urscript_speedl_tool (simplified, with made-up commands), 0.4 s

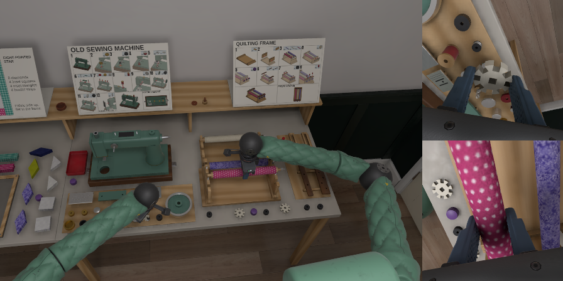R 190 1227 798, 0 100 2, -11 -2 99, 33. L -220 1265 613, -18 98 11, -52 0 -85, 44. Base. Camera 1391, 3 78 62, 100 -4 0

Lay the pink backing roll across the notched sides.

right: speedl(in_tool([0.003, -0.050, 0.056, 0.04, 0.00, 0.00]), a=5)
right: rq_move(202)
left: speedl(in_tool([0.000, -0.001, 0.001, 0.00, 0.00, 0.00]), a=5)
left: rq_move(175)
set_base([0.000, 0.000, 0.000])
